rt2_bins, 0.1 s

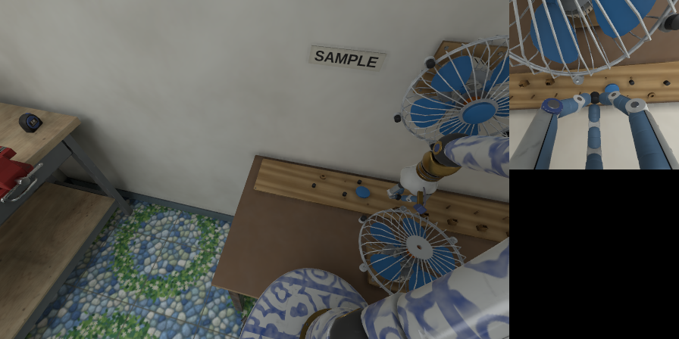R 497 -183 936, 19 -4 -98, 58 81 9, 10, tips 0 -14 146, 14 9 146, -8 5 144. Base. Camera 14 168 1547, 61 14 -78, 23 -97 0

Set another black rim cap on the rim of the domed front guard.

0 125 124 124 129 129 130 255 128 128 128 128 128 128 128 128 128 128 128 128
